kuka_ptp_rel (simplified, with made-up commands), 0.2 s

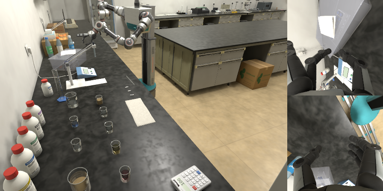R joints 119 50 -117 142 98 -73 -50, 420 -220 223, 0 0 -100, -72 69 0, 73, tips 0 -46 145, 23 45 146, 0 44 147, -23 44 146. L joints 48 13 -39 96 21 -83 27, 764 131 232, 70 -19 -69, -66 19 -73, 19, tips 0 19 145, 23 -103 129, 0 -18 146, -23 -103 129. Torso joints 696. Base. Camera 1265 2027 706, -46 -72 -51, -84 54 -1

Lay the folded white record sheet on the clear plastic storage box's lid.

END
